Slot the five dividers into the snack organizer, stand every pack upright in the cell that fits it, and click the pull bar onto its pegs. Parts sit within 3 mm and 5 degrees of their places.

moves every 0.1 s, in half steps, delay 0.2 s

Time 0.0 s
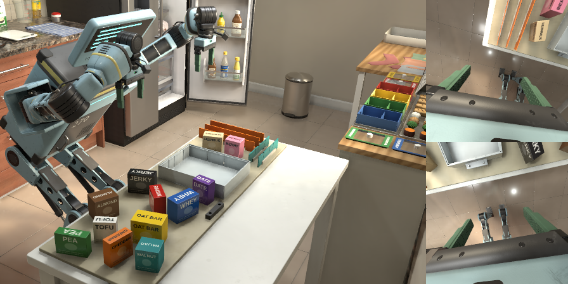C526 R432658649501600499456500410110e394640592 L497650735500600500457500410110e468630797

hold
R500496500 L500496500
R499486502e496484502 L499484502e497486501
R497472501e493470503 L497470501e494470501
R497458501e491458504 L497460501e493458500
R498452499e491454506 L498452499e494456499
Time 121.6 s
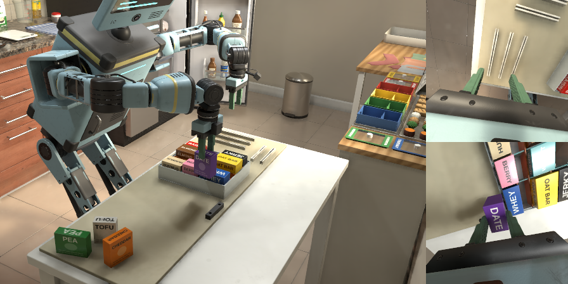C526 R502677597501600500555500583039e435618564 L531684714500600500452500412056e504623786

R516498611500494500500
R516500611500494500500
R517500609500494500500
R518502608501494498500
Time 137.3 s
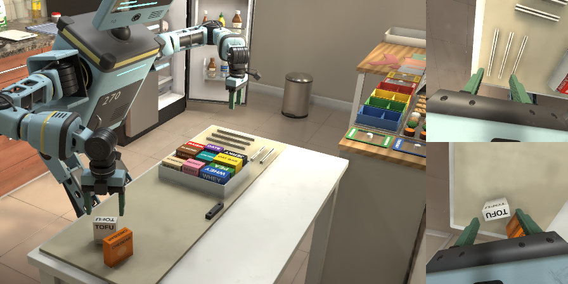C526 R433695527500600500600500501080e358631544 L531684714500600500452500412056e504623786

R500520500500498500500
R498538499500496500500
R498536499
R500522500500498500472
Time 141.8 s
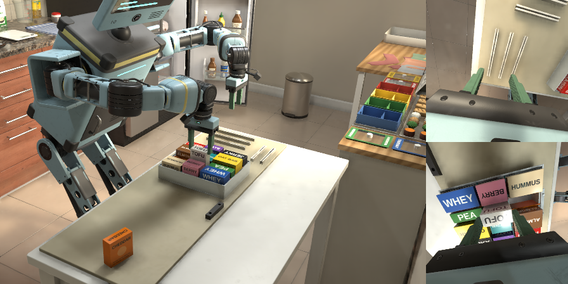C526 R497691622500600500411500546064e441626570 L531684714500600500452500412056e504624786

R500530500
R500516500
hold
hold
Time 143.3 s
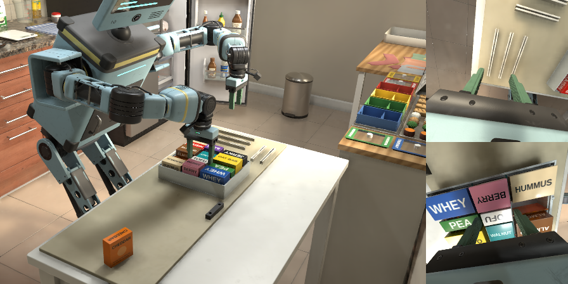C526 R497698622501600500411501546072e442629570 L531684714500600500452500412056e504624786

R463472420500504500500e439478443
R456490404500506500500e426490437
R453502398500506500500e423496442
R451506397500506500500e420500447
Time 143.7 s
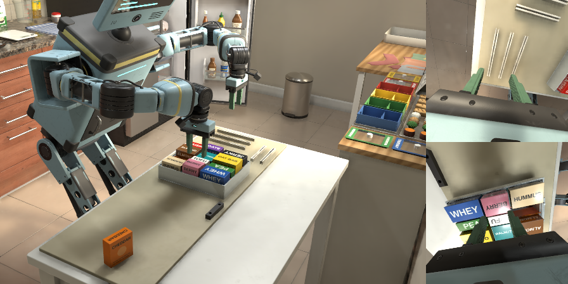C526 R491690610501600500412501548046e430624559 L531684714500600500452500412056e504624786

R451504397500506500500e418508451
R452504395499504502500e418508458 Le499504502
R451504394499506502500e416504464
R454500396500506500500
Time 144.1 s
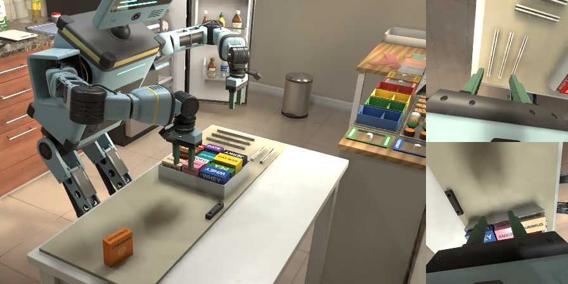C526 R481691588501600500415501552046e412626548 L531684714500600500452500412056e504624786

R451508397499506502500
R452504395500506500500
R451504394500506500500
R451504397500506500500
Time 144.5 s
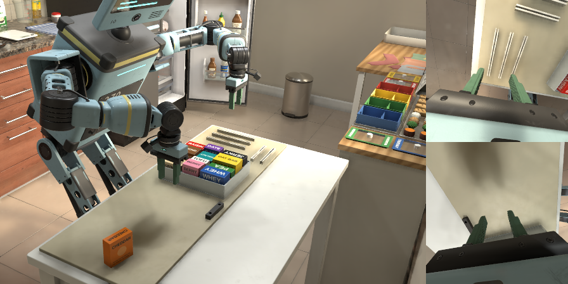C526 R471692565501600500417501556046e395627543 L531684714500600500452500412056e504623786

R453504398499506502500e447498495
R454502396499506502500
R454502396498506499500
R451506397498506499500
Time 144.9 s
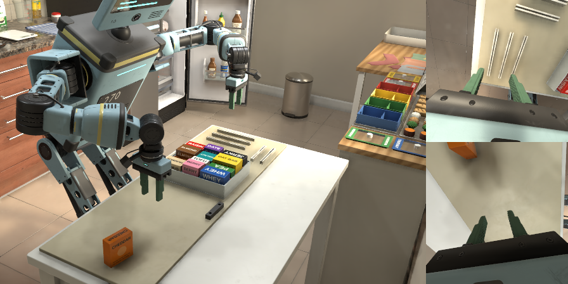C526 R461692542501600500419500559046e383628541 L531683714500600500452500412056e504623786

R451504397500506500500
R454504400499506502500
R460504414
R471502437498502499500
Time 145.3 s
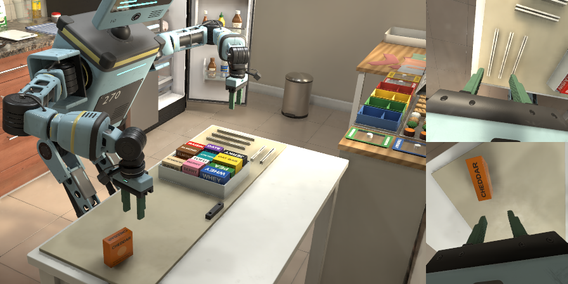C526 R452693522501600500422501562046e377629541 L531684714500600500452500412056e504623786

R484500462498502499500
hold
R499500497
hold
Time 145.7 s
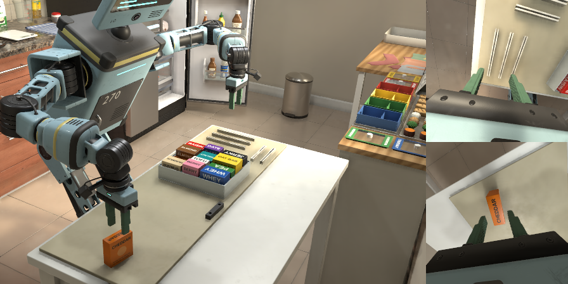C526 R445694507501600500423501564046e375630541 L531684714500600500452500412056e504623786

hold
R500518500502500501500
R500536500
R500536500
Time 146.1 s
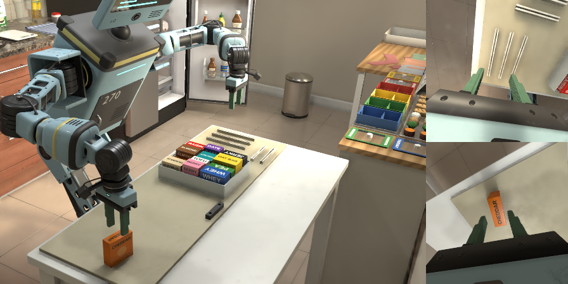C526 R445694507501600500423501564046e375630541 L531684714500600500452500412056e504623786

R500522500499500502472
R500512500
R502504501
hold
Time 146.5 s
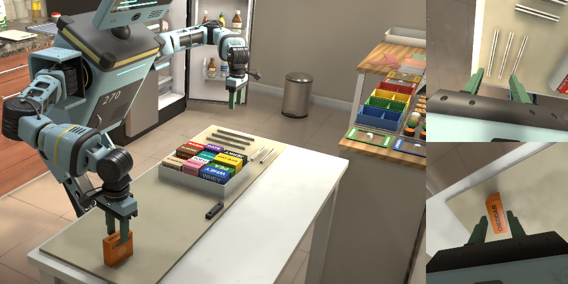C526 R445701507500600500423500564030e377632541 L531684714500600500452500412056e504623786

R500496500
R500474500e498486499
R502446501e496478500
R501424503501502498500e490476501
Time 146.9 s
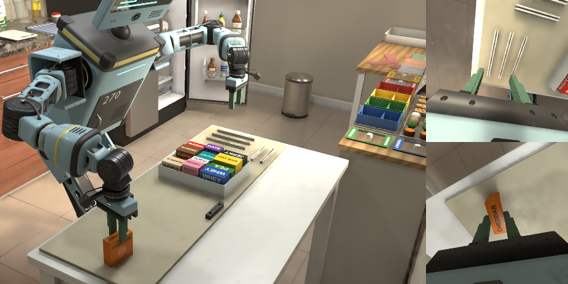C526 R445700507500600500423500564030e377632541 L531684714500600500452500412056e504623786

R502412508500504500500
R509416531500510500500
R518430558500518500500
R525456584500526500500
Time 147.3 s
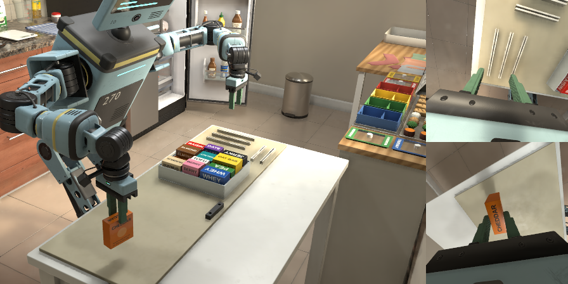C526 R446681511500600500426500567030e375626541 L531684714500600500452500412056e504623786

R530482603502532501500
R532496614500536500500
R534500616501536498500e516492501
R534500616501536498500e528486501
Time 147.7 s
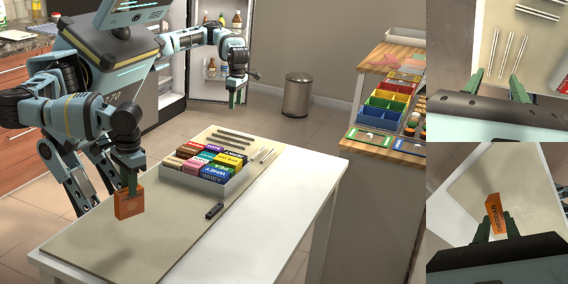C526 R452676531500600499443501582030e375625541 L531684714500600500452500412056e504623786

R533500613500536500500e535486501
R533502613502536501500e548490502
R533500613503536499500e552486504
R533500613501538498500e561484508
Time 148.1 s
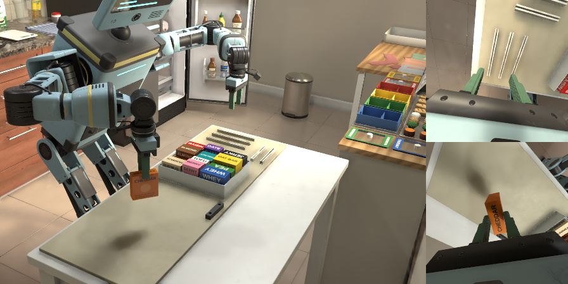C526 R459676556501600499467501594030e382622542 L531684714500600500452500412056e504623786

R535500614500538500500e571482511
R534500616502536501500e581484518
R532500614500536500500e581480522
R532498614500536500500
